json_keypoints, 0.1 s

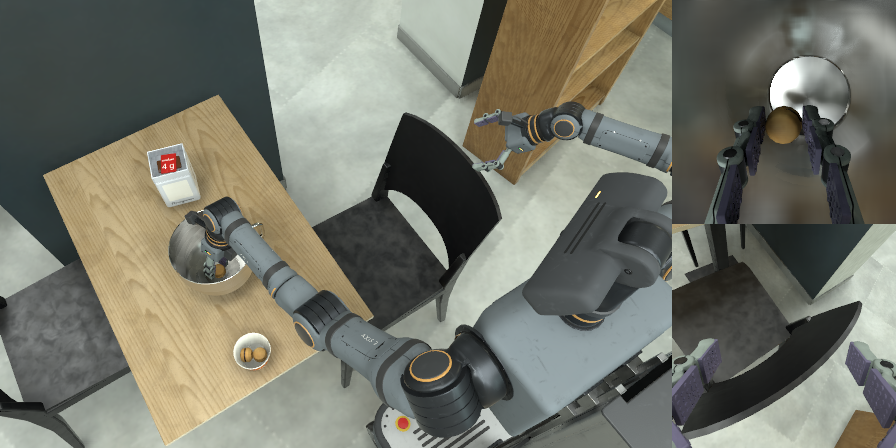R 519 -285 968, 57 47 -68, 76 -61 22, 106. L 646 385 819, 7 24 -97, 38 -90 -20, 34. Camera 3 432 2050, 42 -25 -87, -54 -84 -1
{"right": {"points": [450.0, -341.1, 1049.0, 470.6, -246.7, 953.9, 566.4, -323.6, 981.8]}, "left": {"points": [637.8, 356.0, 934.9, 655.9, 360.5, 813.3, 635.4, 409.2, 824.0]}}

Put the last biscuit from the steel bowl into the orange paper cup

{"right": {"points": [449.6, -341.3, 1048.9, 470.5, -247.0, 953.8, 566.2, -323.9, 982.0]}, "left": {"points": [623.2, 351.9, 996.4, 655.6, 361.7, 878.5, 632.6, 406.5, 886.9]}}
